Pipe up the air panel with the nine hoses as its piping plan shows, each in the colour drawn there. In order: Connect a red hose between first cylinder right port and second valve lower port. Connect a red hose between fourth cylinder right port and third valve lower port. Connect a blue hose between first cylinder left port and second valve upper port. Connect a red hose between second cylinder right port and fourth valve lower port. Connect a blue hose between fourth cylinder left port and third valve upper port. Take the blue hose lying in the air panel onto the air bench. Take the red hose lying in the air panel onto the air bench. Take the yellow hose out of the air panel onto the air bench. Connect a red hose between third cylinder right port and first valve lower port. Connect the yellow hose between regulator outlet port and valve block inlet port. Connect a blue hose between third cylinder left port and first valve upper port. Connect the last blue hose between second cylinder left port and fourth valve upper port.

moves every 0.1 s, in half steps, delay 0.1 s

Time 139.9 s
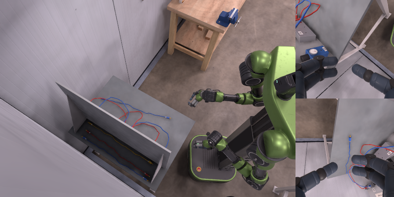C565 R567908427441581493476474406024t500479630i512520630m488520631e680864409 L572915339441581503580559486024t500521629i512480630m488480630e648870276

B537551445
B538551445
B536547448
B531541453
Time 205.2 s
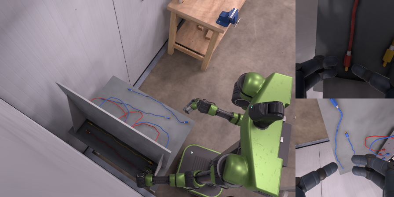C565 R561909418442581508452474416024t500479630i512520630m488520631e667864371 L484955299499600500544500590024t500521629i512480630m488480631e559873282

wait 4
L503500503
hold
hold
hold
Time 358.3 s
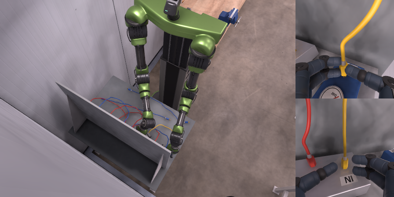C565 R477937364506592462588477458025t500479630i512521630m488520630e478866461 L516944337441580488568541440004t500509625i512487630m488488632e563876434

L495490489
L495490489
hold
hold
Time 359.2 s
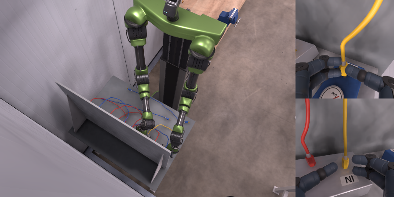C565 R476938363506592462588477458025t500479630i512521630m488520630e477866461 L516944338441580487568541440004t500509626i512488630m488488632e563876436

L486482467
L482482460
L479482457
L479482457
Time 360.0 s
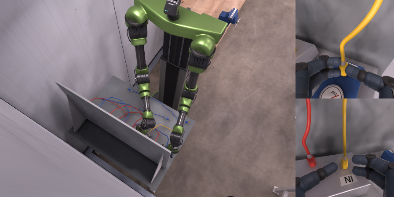C565 R477937364506592462588477458025t500479630i512521630m488520630e478866461 L516944337441580488568541440004t500509625i512487630m488488632e563876434

L494492487
L496492491
hold
hold
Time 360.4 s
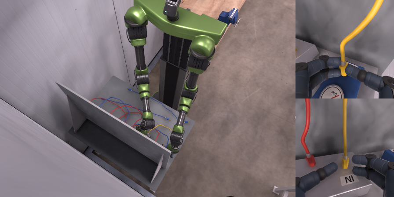C565 R476938363506592462588477458025t500479630i512521630m488520630e477866461 L516944337441580487568541440004t500509626i512487630m488488632e563876436

hold
L494490487
L493488486
L493486481
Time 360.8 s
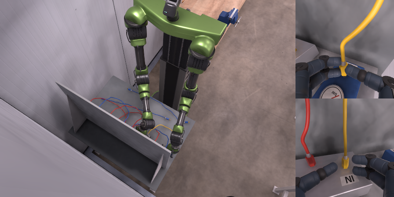C565 R476938363506592462588477458025t500479630i512521630m488520630e477866461 L517944337441580487568541440004t500509626i512487630m488488632e563876436

L490484476
L485482465
L481482456
L477482453
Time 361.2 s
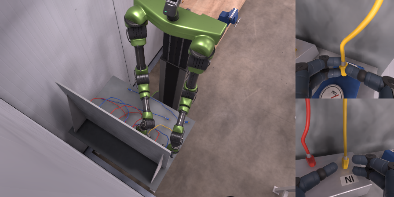C565 R477938363506592462588477458025t500479630i512521630m488520630e477866461 L517943337441580488568541440004t500509625i512487630m488488632e563876434

L476482452
hold
L478484455
L484488468
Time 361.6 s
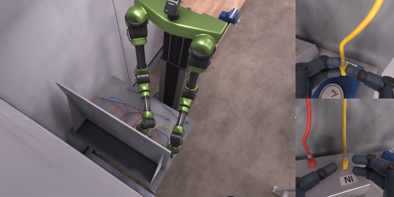C565 R477937364506592462588477458025t500479630i512521630m488520630e478866461 L517943337441580489568541440004t500509625i512487629m488487632e562876433

L491490482
L492492488
L493494490
hold
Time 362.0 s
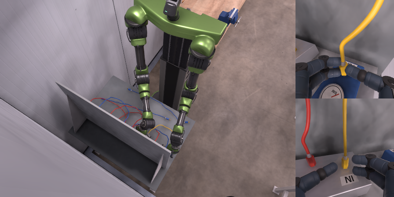C565 R477938363506592462588477458025t500479630i512521630m488520630e477866461 L517943337441580487568541440004t500509626i512487630m488488632e563876435

hold
hold
L496496497
L502498504500500500500
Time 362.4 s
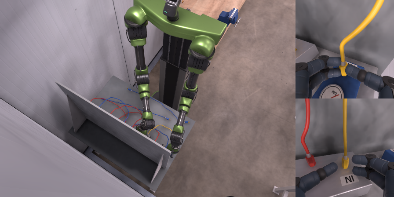C565 R476938363506592462588477458025t500479630i512521630m488520630e477866461 L517943337441579487568541440004t500509626i512487630m488488632e563876436

L504500509
L504502512502500499500
hold
L500502509504500498500t500485490i500517491m500517489
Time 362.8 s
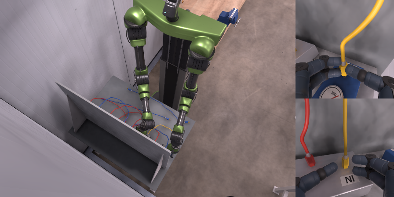C565 R476938362507592462588477458025t500479630i512521630m488520630e477866461 L517944338441580487568541440004t500509626i512487631m488488632e564876437

Lt500488492i500514492m500515490
hold
Lt500488492
hold
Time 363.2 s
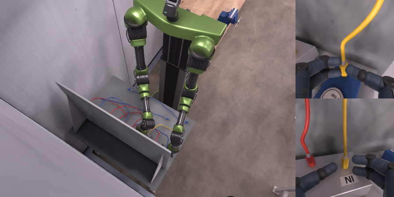C565 R477938363506592462588477458025t500479630i512521630m488520630e477866461 L517944339441580488569542441004t500509626i512488631m488488632e563876437

hold
hold
L499496503505504497500
L498494501510508493500
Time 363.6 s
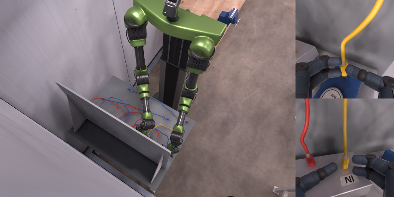C565 R476938363507592462588477458025t500479630i512521630m488520630e477866461 L517944339441580489569542441004t500510626i512488631m488488632e563876437

L496494497510506493500
L494496496506504495500
L494498496
L495496494
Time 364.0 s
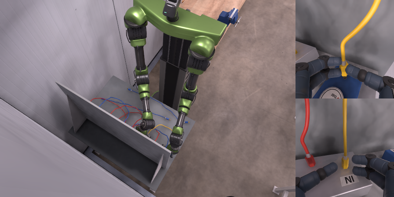C565 R476938363507592462588477458025t500479630i512521630m488520630e477866461 L517944338444582494568543440004t500510626i512488631m488488632e562876433

L494494492
L495494489
L494494492500500500500t500486491i500515491m500515490
Lt500485489i500517490m500517489
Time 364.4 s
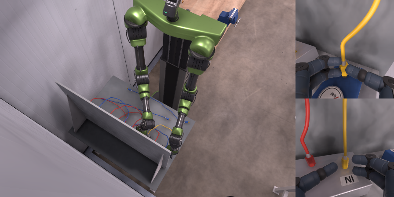C565 R477938363506592462588477458025t500479630i512521630m488520630e477866461 L516944337444583495568543441004t500510626i512488631m488488632e562875431

Lt500483487i500518488m500519487
Lt500482487i500519488
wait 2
L496494491
L493492486
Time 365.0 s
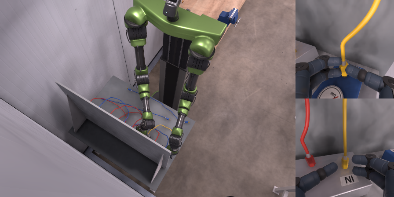C565 R477938363506592462588477458025t500479630i512521630m488520630e477866461 L516944337444583495568543441004t500509626i512488631m488488632e561875431

L490490480
L489490478
L486488476
L484488472
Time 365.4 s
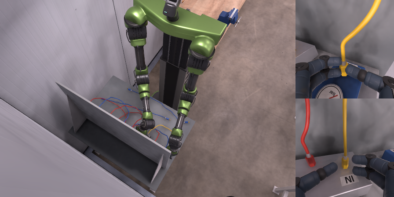C565 R477938363506592462588477458025t500479630i512521630m488520630e477866461 L515944336444583496568543441004t500509626i512488631m488488632e561875429

L483488470
L485490474
hold
hold
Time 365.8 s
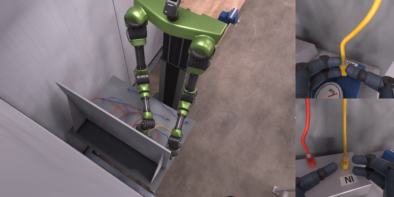C565 R477938363506592462588477458025t500479630i512521630m488520630e477866461 L515944335444583496568543441004t500509626i512488631m488488632e560875427

L493492486
L498494496
L501494502
L502496504
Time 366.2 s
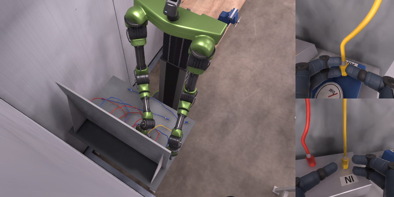C565 R477938363506592462588477458025t500479630i512521630m488520630e477866461 L515944335444583495568543441004t500509626i512488631m488488632e560875428

L500496504
hold
hold
hold
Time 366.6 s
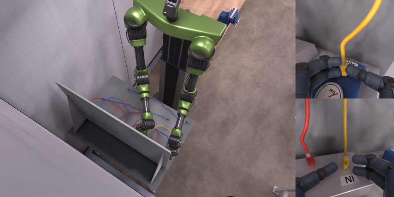C565 R476938363507592462588477458025t500479630i512521630m488520630e477866461 L515944335444583495568543441004t500510626i512488631m488488632e561875429

hold
R503494510496504493500 L498496501t500484488i500517490m500517488
R506488517493508486500 L497496499t500494495i500507494m500508493
R509474527488512477500 L498496501t500507502i500496499m500496498
R511460532484516472500 L501494502t500511503i500492500m500492499
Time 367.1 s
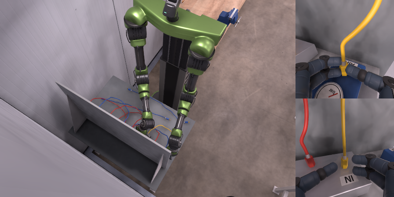C565 R477938363509592461586474457025t500479630i512521630m488520630e477867463 L515944335444583495568543441005t500510626i512488631m488488632e561875429

R512442539481520471500 L504490503t500513504i500492500m500491499
R510428544480524472500 L510488506i500493500
R510414553480526472500 L518478509t500503501i500498500m500497500
R509404563480528474500 L527468514500498500500
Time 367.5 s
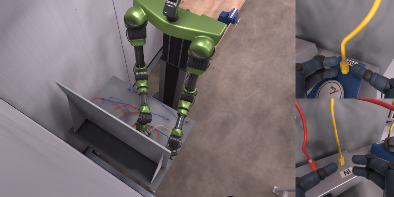C565 R479930368517586451577457452025t500479630i512521630m488520630e475872473 L515942335444583495568543440025t500522629i512480630m488480630e561875430

R505400573482528478500 L526464516502490499500t500499500m500501500
R502400581482528482500 L522468522503480496500t500499500i500501500
R497406589484530486500 L520470532504468496500
R494412597488530488500 L523468542506460495500
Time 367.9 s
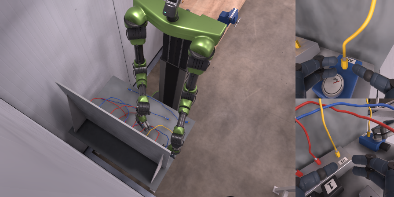C565 R480914378519578440562443446025t500479630i512521630m488520630e473875488 L519938337444583493571543444025t500522630i512480630m488480630e562876433

R489422604490530489500 L530468552508454494500
R488432611492530493500 L536470560508450494500
R484444617496530496500 L542474566508450494500
R483454620496530497500 L544478572508450494500
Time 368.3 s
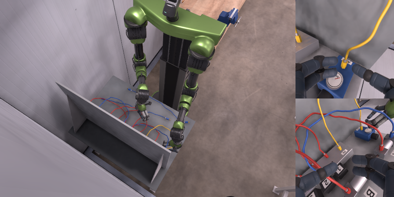C565 R479901394513572432549436441025t500479630i512521630m488520630e472876503 L524933344450585483583542464024t500521630i512480630m488480630e565876441

R480466622499528498500 L549480576508450494500
R479476624502528499500 L552484579508450494500
R475488626504528500500 L554488583508448494500
R474496624504528500500 L555492584508450494500
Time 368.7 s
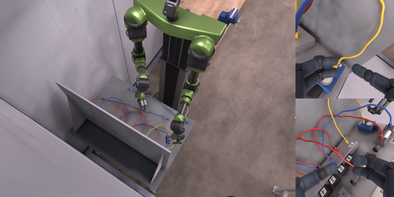C565 R475895415501572430537435434025t500479630i512521630m488520630e469873525 L532930356460588473591540494024t500521630i512480630m488480630e570875455

R472506625507528501500 L556496586508450494500
R472514623507528501500 L559500587508450494500
R471522621510528502500 L559502587508450494500
R470530620512528501500 L558506585510448493500
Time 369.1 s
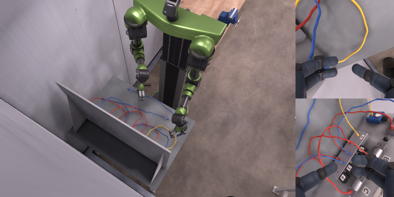C565 R471895433492574433528437427025t500479630i512521630m488520630e465869538 L540929368470590468591537518024t500521630i512480630m488480630e573874463

R471538617513526500500 L558510585510448493500
R469544613513526500500 L556514582510450493500
R469552609515526499500 L555518580508450494500
R467558605515528499500 L553520576508450494500
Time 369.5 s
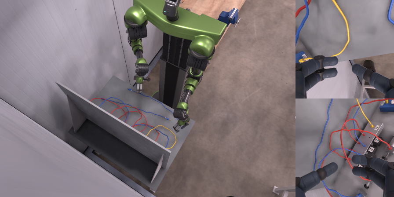C565 R465902454481578441515443419025t500479630i512521630m488520630e460857558 L551931383484592465582532547024t500521630i512480630m488480630e578870475

R465564602518528500500 L551524573508450494500
R465570597520528499500 L549528567508450494500
R465578591521528498500 L546532562510448493500
R464584585523530497500 L542534557510448493500
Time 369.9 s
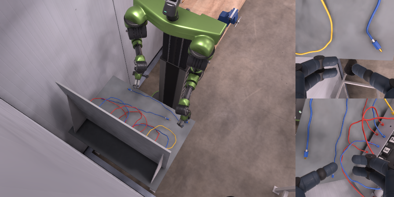C565 R459913470473584452502451413025t500479630i512521630m488520630e465850567 L559935395497594466567527569024t500521630i512480630m488480630e580867481

R464590576524530495500 L536538551510448493500
R464594567526532494500 L532540542508450494500
R462600554528532493500 L526544534508450494500
R462604541528532493500 L521548525508450494500
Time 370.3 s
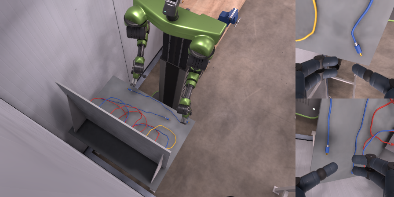C565 R454925482469589466488461409025t500479630i512521630m488520630e482850567 L564940402508595471548522585024t500521630i512480630m488480630e579866483

R461604526530532492500 L512552516509450496500
R461602512529530490500 L505552506509450496500
R463594498528528489500 L499550498508452494500
R468584489526526489500 L496546491508458494500
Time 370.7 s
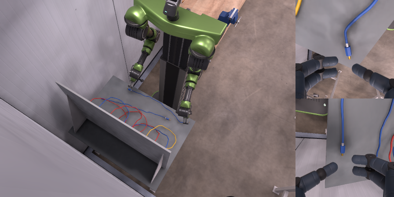C565 R447944488469594488469478408025t500479630i512521630m488520630e497861547 L568949406519596480520516597024t500521630i512480630m488480630e575869479

R476566483521520492500 L492540488506466495500
R482548482515516495500 L492530488505474497500
R489528487509510496500 L494518492
L498508496
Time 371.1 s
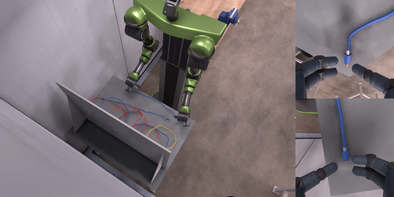C565 R444954486472596501459489410025t500479630i512521630m488520630e494867537 L567955404524596487503513599024t500521630i512480630m488480630e574871473

hold
R500502500
L501500502
hold
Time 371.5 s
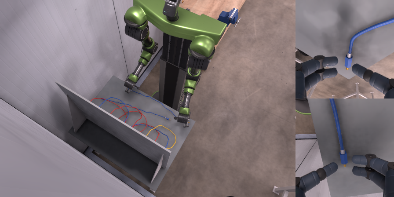C565 R443956485474596503456491411025t500479630i512521630m488520630e492868535 L566956404525596488500512599024t500521630i512480630m488480630e573872472

hold
hold
R502500499 L502502499
L501502497
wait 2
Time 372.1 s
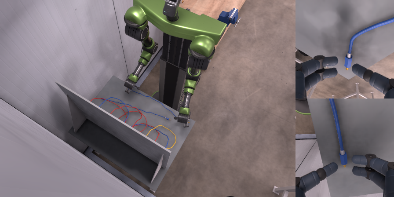C565 R443956485474596503456491411025t500479630i512521630m488520630e492868535 L567956404525596488500512599024t500521630i512480630m488480630e573872472

hold
R504510498500498500500 L500506504500498500500
R505522497500496500500 L498514510502496499500
R505526497 L498524510504496500500
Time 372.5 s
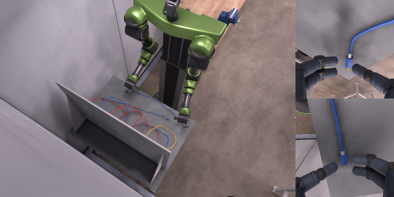C565 R443957485474596503457491410025t500479630i512521630m488520630e492868535 L566957404525596488499512599024t500521630i512480630m488480630e573872471

R504526498500496500500 L498528505504498500500
R502520499 L501526502504500500500
R500516500 L500520500
R500510500
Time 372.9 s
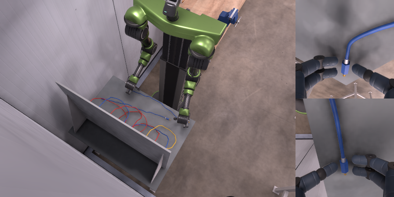C565 R444961484474596503458491409025t500479630i512521630m488520630e491869534 L566961405525596491498510600024t500521630i512480630m488480630e572872470

hold
hold
hold
R499506498t500504501i500495500m500495500 L500506500t500496500i500505500m500505500
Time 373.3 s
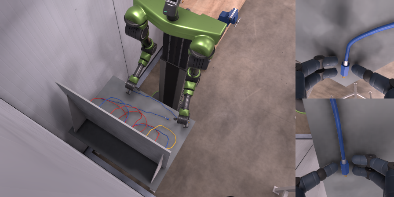C565 R444961484474596503459491409024t500480629i512521630m488520630e490869534 L566961405525596491499509600023t500521629i512480630m488480630e572872469

R499508498 L500508500
R499512498t500504501i500495500 L500512500t500496501i500505500
R499512498t500503501i500495500m500495500 L501512497t500497501i500505500m500505500
R499512498t500503501m500495500 L501512497t500497501i500505500m500505500
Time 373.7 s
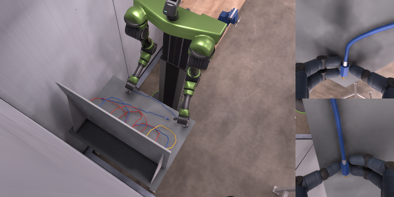C565 R444962485474596503459492409013t500485628i512515630m488515630e490869533 L566962405525596492499509600013t500515628i512485630m488485630e572872469

Rt500503502i500496501 Lt500497502i500504501
Rt500497502i500496501m500501500 Lt500503502i500504501m500499500
Rt500498502i500501501m500499500 Lt500499500i500501500m500503498
Rt500506497i500495498m500493496 L500510500t500490494i500508496m500510494
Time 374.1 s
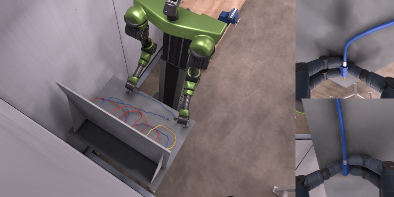C565 R444962484474596503458491409010t500487628i512512629m488514631e490869533 L566962405525597491498509600009t500514628i512488629m488486631e572872469

R500508500t500515491i500490495m500486492 L500506500t500483488i500513493m500516491
R500504500t500519486i500485492m500482489 L500502500t500482487i500515492m500517490
R500498500 L500498500
R500494500i500485492 L501492502
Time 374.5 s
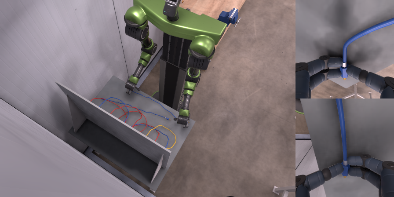C565 R444962484474596503459491409005t500490625i512512629m488512630e490869533 L566962405525596491498509600005t500511625i512489628m488488629e572873469

R500490500t500516489 L501488502
R500484500t500515490m500484491 L500482500497500499500t500485491
R500478500t500511494i500488494m500487493 L500476500t500488493i500512493m500513493
R501470502t500510495i500489495 L500470500496500500500t500490495i500511494m500512494
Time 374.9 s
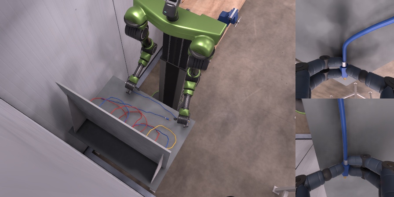C565 R444960484474596503459491409005t500491625i512512629m488512630e491869534 L566960405525596491499510599004t500510625i512489629m488488630e572872470

R501466502i500489494 L501466502494500501500
R500472500t500511494 L501472502t500489494
hold
hold
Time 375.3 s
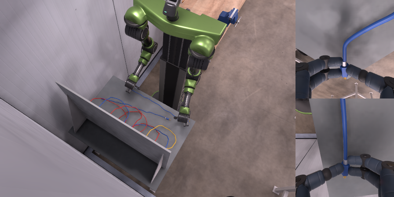C565 R444955484474596503459491409005t500490626i512512630m488512630e491868536 L566955405525596488499513599005t500510625i512488630m488489630e573871473

hold
hold
R504484498495496503500 L496484500496508500500
R508468498489490505500 L489466501491518500500
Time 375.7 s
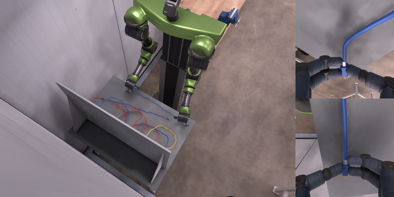C565 R444955484473596502459491409005t500490626i512512630m488512630e492868536 L566955405525596487499513599005t500510625i512488630m488489630e574871473

R513450496481482507500 L479444503485528501500
R514436493476476510500 L473432504480538501500
R516428488473472509500 L467424505478542504500
R514422484471470510500 L462422503478546504500
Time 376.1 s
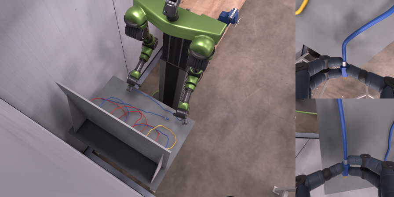C565 R445947483470595491468481407005t500490626i512512630m488512630e493864543 L563947405522595476514521597005t500510625i512488630m488489630e578869477

R514422478470468508500 L455424504478546506500
R511420472470468508500t500512492i500487493m500486492 L450428502478548506500
R510420466472468507500t500511493i500488493m500487493 L445432501481548507500
R510420462472468507500 L440434501482548509500
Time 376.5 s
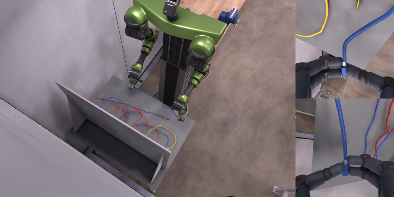C565 R448935479469591471485465408005t500490625i512512630m488512630e495857554 L556934405511591461537533587005t500510625i512488630m488489630e590865481

R507420456473466504500 L436438501484548508500
R505420451473466504500 L431442501485548510500
R504418445474464502500 L426446499487550509500
R501418439476464501500 L422450496489550510500
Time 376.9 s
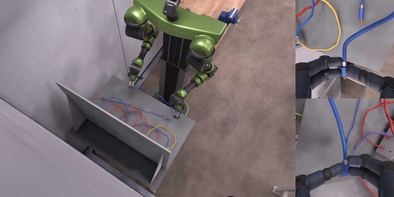C565 R449920470475583450505450414005t500490626i512512630m488512631e497851561 L544923405493587451559543569005t500510625i512488630m488489630e603863475

R499420431478464500500 L418454496490550507500
R496422424479464502500 L414460493492550506500
R494424416480462501500 L410466493492552506500
R492424411482460500500 L408470490494552505500
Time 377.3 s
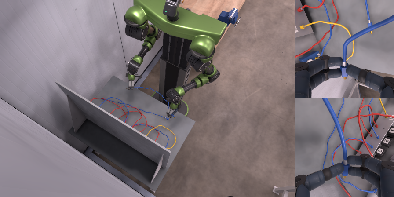C565 R449909460485577438520441422005t500490626i512512630m488512631e500853558 L532917404478584451572548551005t500510625i512488630m488489630e605864468

R488428403486460498500 L403476488496552504500
R485432398490458498500 L401482484497552504500
R485440392493458499500 L400490482499552503500
R483446388497458499500 L398496479498552501500
